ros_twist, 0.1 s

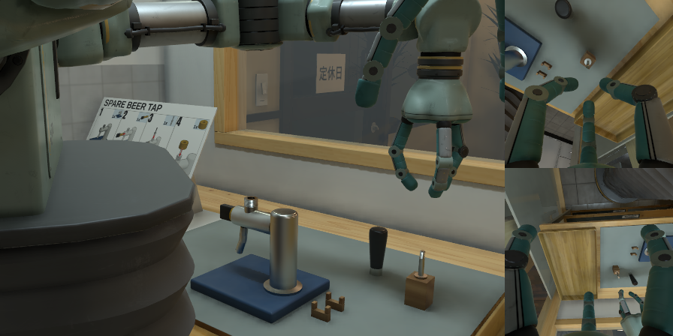R 420 -138 351, 0 0 -100, 0 100 0, 142, tips 0 -82 147, 71 41 147, -71 41 147. L 596 145 200, 0 0 -100, 98 18 0, 34, tips 0 25 147, 22 -13 147, -22 -13 147. Base. Camera 137 -469 379, 29 93 -21, 96 -30 1

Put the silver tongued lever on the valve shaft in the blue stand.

right_twist: {linear: {x: 0.004, y: -0.001, z: -0.002}, angular: {x: 0.00, y: 0.00, z: 0.00}}
right_gripper: {position: 0.142}
right_thumb: {thumb_x: 0.000, thumb_y: 0.000, thumb_z: 0.000}
right_index: {index_x: 0.000, index_y: 0.000, index_z: 0.000}
right_middle: {middle_x: 0.000, middle_y: 0.000, middle_z: 0.000}
left_twist: {linear: {x: -0.001, y: 0.008, z: -0.191}, angular: {x: 0.00, y: 0.00, z: 0.00}}
left_gripper: {position: 0.035}
left_thumb: {thumb_x: 0.000, thumb_y: 0.000, thumb_z: 0.000}
left_index: {index_x: 0.000, index_y: 0.000, index_z: 0.000}
left_middle: {middle_x: 0.000, middle_y: 0.000, middle_z: 0.000}
cmd_vel: {linear: {x: 0.000, y: 0.000}, angular: {z: 0.00}}
